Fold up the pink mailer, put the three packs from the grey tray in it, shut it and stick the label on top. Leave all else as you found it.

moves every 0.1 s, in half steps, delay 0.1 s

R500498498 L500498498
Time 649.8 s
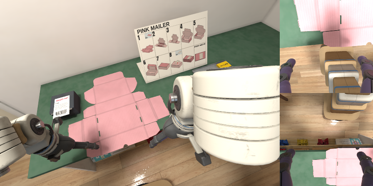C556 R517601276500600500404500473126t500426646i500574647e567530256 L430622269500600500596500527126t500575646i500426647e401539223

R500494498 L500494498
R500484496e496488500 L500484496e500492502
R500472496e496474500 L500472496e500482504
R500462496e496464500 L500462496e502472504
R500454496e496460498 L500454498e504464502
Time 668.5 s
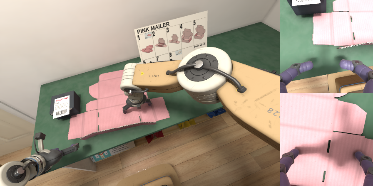C556 R483649327494598517595501531118t500434646i500569646e527551291 L412632276493587548598497520049t500533631i500467632e373538230

hold
hold
Lt500504507i500488515
Lt500519514i500478515
Lt500523513i500481511
Li500487503
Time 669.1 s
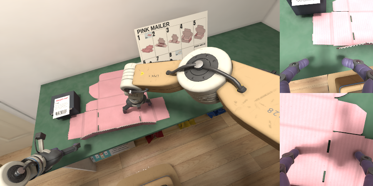C556 R483649327494598517595500531118t500434646i500569646e527551291 L412632276493587548598497520084t500549644i500449646e373538230

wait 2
Lt500502500i500498500
hold
Lt500501500
hold
L501514508494500499500
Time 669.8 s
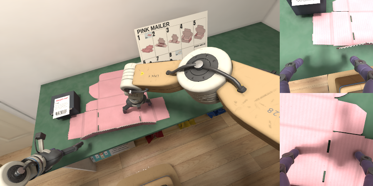C556 R483649327494598517595501531118t500434646i500569646e527551291 L412632276493587548598497520099t500558646i500443647e373538230

L498542524484500495500
L495554537482502496500
L496548543490502497500
L496530547
L497508552
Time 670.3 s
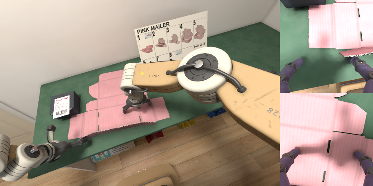C556 R483649327494598517595500530119t500434646i500569646e527551291 L411643283496592538598496520099t500558646i500443647e377543235

L505492560
L519488563
L535490555
L547492538
L556494521t500502500
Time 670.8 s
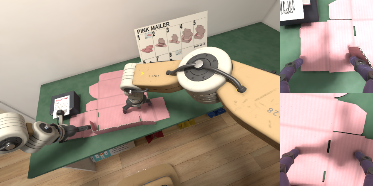C556 R483649327494598517595501530119t500434646i500569646e527551291 L416643300496592538598496519098t500557646i500443647e388544244

L557496507
L552500494
L546504480
L534502479
L517500486
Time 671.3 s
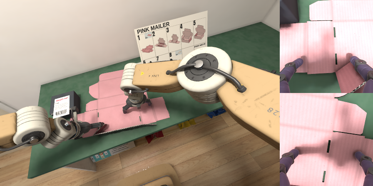C556 R483649327494598517595500530119t500434646i500569646e527551291 L428643300496592539598496520099t500558646i500443647e394546248

hold
L502498498
hold
Rt500508502i500485503 L498484500502500502500
Rt500520503i500468504 L488460505506500503500t500500499
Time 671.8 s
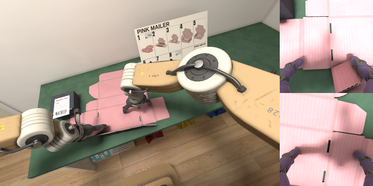C556 R483649327494598517595500530119t500434646i500569646e527551291 L430644298496592539598496520099t500558646i500443647e395547249

R506496501500506500500t500532502i500450500 L492438503506496499500
R511468511500514502500t500536501i500445498 L511426491501488492500e490448499
R525456528497514512500t500527498i500457494 L531438487492472481500e502464504
R550456548492504527500t500520494i500475490 L553464491487452465500t500500501e513494507
R567468560489492539500i500487494 L566488494482440457500
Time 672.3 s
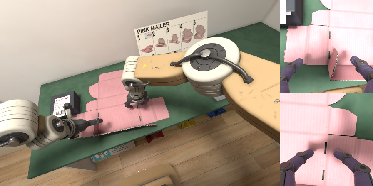C556 R485643330492598516597504523034t500468647i500518646e532547295 L432629298498592540595489530099t500558645i500443647e392537248

R572478566490486545500t500477500i500522490 L568494496482436453500
R557484551493488537500t500481498i500525491 L566496494482436453500
R528490522498494520500t500489493 L562500493482436453500
Rt500506486i500510496 L559502491484436451500
L560502493484436451500
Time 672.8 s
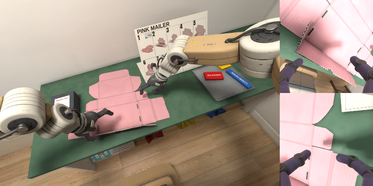C556 R499638344462592508589534529052t500461642i500529633e560546303 L450628296518594528549467580099t500558646i500443647e394544249

Rt500504493 L566504494484436453500
Rt500503496 L572506496484440455500
R502498498t500499500 L580510501487454465500
L581516513494476482500
Rt500498501 L565516512
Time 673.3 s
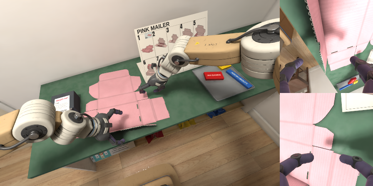C556 R499638344461592508589535529048t500468630i500532631e560546303 L470630296540587530486473595099t500558646i500443647e397557247

L533508505502498498500
hold
hold
hold
hold
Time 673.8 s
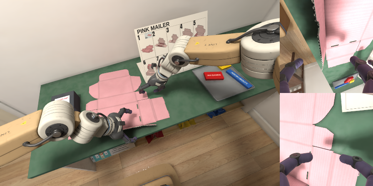C556 R499638344461592508589535529050t500466631i500532631e560546303 L479632298541585532481474595099t500558646i500443647e403560249

hold
R500496496 L498496496
hold
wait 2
Lt500488500i500512500
hold
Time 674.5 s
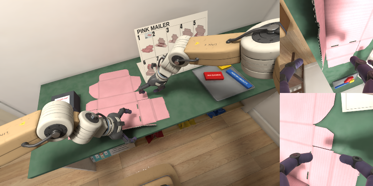C556 R499638344461592508589535529050t500466631i500532631e560546303 L479632297541585532481474595099t500558646i500443647e403560249

Li500512500
Lt500495500i500512492
Lt500497499i500512487
Lt500496497i500512485
Lt500493492i500510490
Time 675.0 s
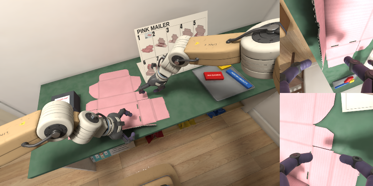C556 R499638344461592508589535529050t500466631i500532631e560546303 L479632297541585532481474595064t500545646i500464638e403560249

Lt500491489i500504495
Lt500488487i500503499
Lt500491491
Lt500494499i500504499
Lt500498505i500513495
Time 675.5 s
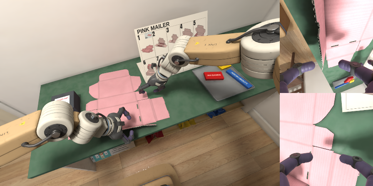C556 R499638344461592508589535529050t500466631i500532631e560546303 L479632297541585532481474595042t500530631i500471631e403560249

Lt500505504i500501500
Lt500502496i500497501
Lt500500494
Lt500497496
Lt500497499
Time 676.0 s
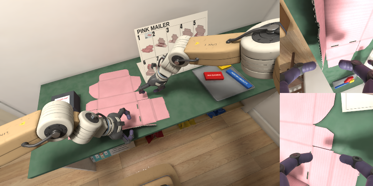C556 R499638344461592508589535529050t500466631i500532631e560546303 L479632297541585532481474595041t500530630i500473630e403560249

hold
hold
L496522500506500501500
L492546503512500503500
L490554501516500503500
L490546501516500501500
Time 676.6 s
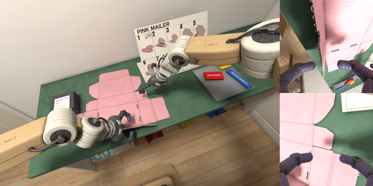C556 R499638344461592508589535529050t500466631i500532631e560546303 L478639298540584536482468593040t500528630i500472630e403564248

L494526499510500501500
R500496496 L498506496
hold
hold
Lt500495500i500505500
hold
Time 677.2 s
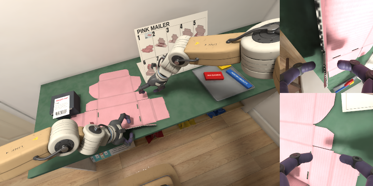C556 R498638344461592508589535529050t500466631i500532631e560546303 L477644299539582541482463591040t500528630i500472630e402569245

hold
Lt500497500i500505500
Li500505500
Lt500498500i500505500
Lt500497500i500505500
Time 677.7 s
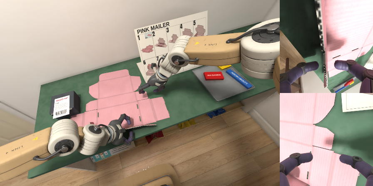C556 R498638344461592508589535529050t500466631i500532631e560546303 L477644299540582541482463591026t500522630i500480630e402569245

Lt500497499i500505500
Lt500496499i500505500
Lt500496500i500505500
Li500505500
Lt500497500i500505500
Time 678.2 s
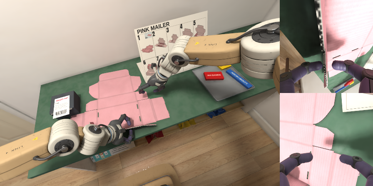C556 R498638344461592508589535529050t500466631i500532631e560546303 L477644299540582541482463591015t500518630i500486630e402569245

Lt500496500i500505500
Lt500496500i500505500
Lt500496500i500505500
Lt500496500i500505500
Lt500496500
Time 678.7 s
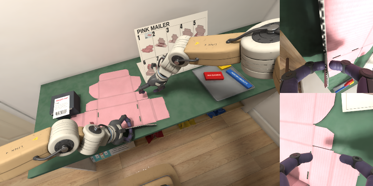C556 R498638344461592508589535529050t500466631i500532631e560546303 L477644299540582541482463591002t500512630i500493631e402569245

Lt500500499i500501500
L498498498t500495496i500510493
Lt500489492i500518486
Lt500484489i500523480
Lt500485490i500522482
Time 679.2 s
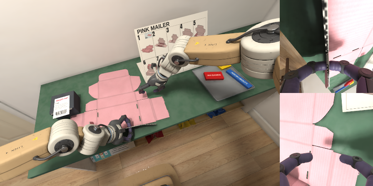C556 R498638344461592508589535529050t500466631i500532631e560546303 L476644299540582541482463591000t500510629i500495630e401569245

Lt500485489i500524481
Lt500485490
hold
L504496496t500485489
L517498486500494500500
L530498475500486500500e520510504
L538496471502484500500e527512506
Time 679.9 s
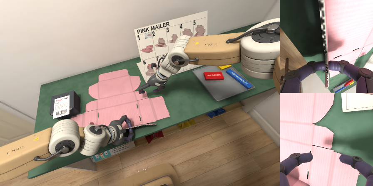C556 R498638344461592508589535529050t500466631i500532631e560546303 L478644298539582542480463591000t500510629i500495630e402569245

L538496473502484500500
L523498482500490500500
L507498491
hold
hold
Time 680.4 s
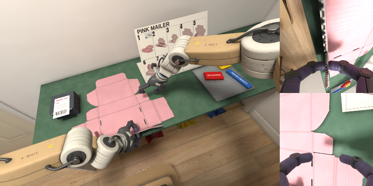C556 R499638344461592508589535529050t500466631i500532631e560546303 L485644293534582546471463588000t500510629i500496630e408572245

R490520501500498498500
R482544504500496498500 L500494498
R484548501 L498480498
R494538499 L498464498
R500520498 L500458498
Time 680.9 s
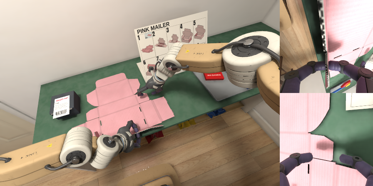C556 R496646345462592507589534531050t500466631i500532631e552552301 L485643293534582546471463588000t500510629i500495630e407572246

L502460498
L504476498
L502490498
hold
hold
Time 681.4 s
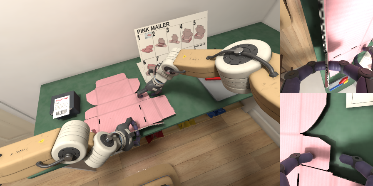C556 R496649345462592507589534531050t500466631i500532631e551555300 L485635293534582546471463588000t500510629i500495630e407568248

R479496488500500502500
R458496480498500504500 L500500498
R452496478 L498514498
R456496480500500502500 L498530498
R475494484 L498534498
